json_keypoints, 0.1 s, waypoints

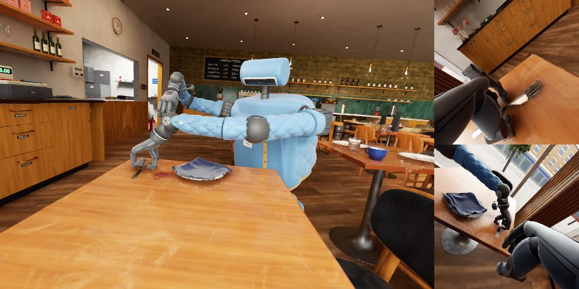R 501 -301 183, 1 0 -100, 82 58 1, 30, tips 17 23 123, 26 70 125, 6 70 124, -15 70 121. L 698 -136 -1, 0 0 -100, -73 69 0, 12, tips 18 -27 107, 26 -66 109, 6 -44 75, -13 -40 67. Camera 991 597 279, -66 -72 -21, -75 66 7
{"right": {"points": [499.9, -300.7, 303.2, 480.4, -315.3, 183.0, 521.3, -286.4, 183.3], "thumb": [16.9, 23.5, 123.4], "index": [25.6, 69.9, 124.6], "middle": [5.6, 70.1, 124.1], "ring": [-14.7, 70.2, 121.1]}, "left": {"points": [697.4, -136.0, 119.3, 686.0, -124.8, -0.7, 709.0, -146.5, -0.8], "thumb": [17.6, -26.7, 107.4], "index": [25.7, -66.0, 108.6], "middle": [5.6, -43.8, 75.5], "ring": [-13.1, -40.3, 67.1]}}

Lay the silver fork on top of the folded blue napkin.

{"right": {"points": [500.1, -302.7, 302.7, 480.9, -316.5, 182.4, 521.6, -287.3, 183.0], "thumb": [16.8, 23.5, 123.5], "index": [25.4, 69.8, 124.7], "middle": [5.6, 70.8, 124.1], "ring": [-15.0, 70.6, 121.1]}, "left": {"points": [697.4, -136.1, 116.2, 686.2, -124.9, -3.8, 709.0, -146.5, -3.8], "thumb": [17.5, -26.7, 107.3], "index": [25.5, -66.1, 108.6], "middle": [5.6, -43.8, 75.6], "ring": [-13.0, -40.1, 66.9]}}
